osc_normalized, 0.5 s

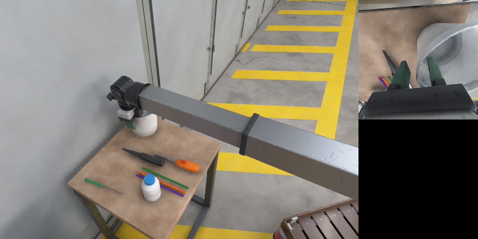R 836 797 674, 8 -6 -99, 78 -61 10, 40. Camera 112 780 1371, 69 -16 -71, -26 -97 -3

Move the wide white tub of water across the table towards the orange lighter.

[0.001, -0.001, -0.003, 0.000, 0.000, 0.000, 1.00]
